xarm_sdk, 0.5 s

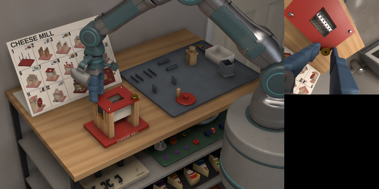R 461 448 154, -7 9 -99, -61 78 11, 34. Base. Camera -759 1073 1165, 67 -46 -59, -56 -83 1
arm.set_servo_cartesian([461.4, 448.3, 153.7, 173.8, 0.1, -141.8])
arm.set_gripper_position(321)
base.move(0.0, 0.0, 0.0)

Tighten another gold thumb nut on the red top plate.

arm.set_servo_cartesian([455.8, 437.3, 154.0, 173.8, 0.2, -97.4])
base.move(0.0, -0.2, 0.0)
